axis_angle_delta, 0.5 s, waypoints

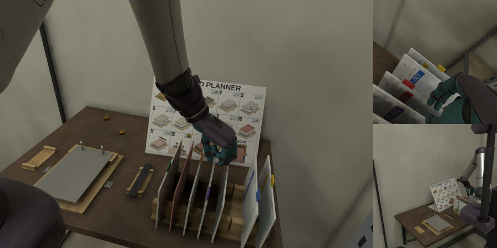R 418 -322 200, -1 -2 -100, -8 -100 2, 12, tips 14 34 124, 24 61 125, 6 60 125, -10 40 66, -21 39 59. Base. Camera -56 -287 592, 84 9 -53, 15 -99 7

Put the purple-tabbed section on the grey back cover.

position: 0.0 0.2 -4.6; rotation: -0.01 -1.00 0.01 0.5; gripper: 1.1; thumb: 0.0 0.1 0.0; index: 0.0 -0.1 0.0; ring: 0.0 0.0 0.0; little: 0.0 0.0 0.0
